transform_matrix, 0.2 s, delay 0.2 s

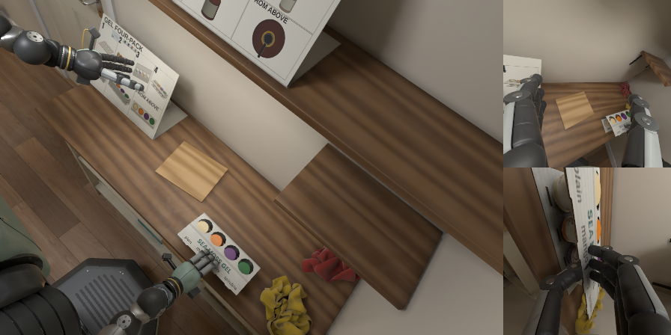R 411 -253 80, 86 -2 -51, 51 2 86, 0, tips 0 -7 146, 23 10 146, 0 9 146, -23 9 146. L 528 237 410, 75 -47 -46, -28 -86 43, 126, tips 0 76 145, 23 -74 147, 0 -74 147, -23 -74 147. Base. Camera 214 -388 1105, 46 24 -86, 69 -70 17
right matrix: 0.011 0.507 0.862 0.411 1.000 0.016 -0.022 -0.253 -0.025 0.862 -0.507 0.080; gripper: 0.000; thumb: 0.000 -0.007 0.146; index: 0.023 0.010 0.146; middle: 0.000 0.009 0.146; ring: -0.023 0.009 0.146
left matrix: 0.593 -0.282 0.754 0.528 0.193 -0.860 -0.473 0.237 0.781 0.426 -0.456 0.410; gripper: 0.126; thumb: 0.000 0.076 0.145; index: 0.023 -0.074 0.147; middle: 0.000 -0.074 0.147; ring: -0.023 -0.074 0.147
base: 0.000 0.000 0.000

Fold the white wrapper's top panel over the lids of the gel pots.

right matrix: 0.010 0.540 0.842 0.410 0.999 0.021 -0.025 -0.253 -0.031 0.841 -0.540 0.069; gripper: 0.016; thumb: 0.000 -0.026 0.147; index: 0.023 0.009 0.146; middle: 0.000 0.008 0.146; ring: -0.023 0.008 0.146
left matrix: 0.595 -0.281 0.753 0.529 0.193 -0.860 -0.473 0.236 0.781 0.426 -0.457 0.410
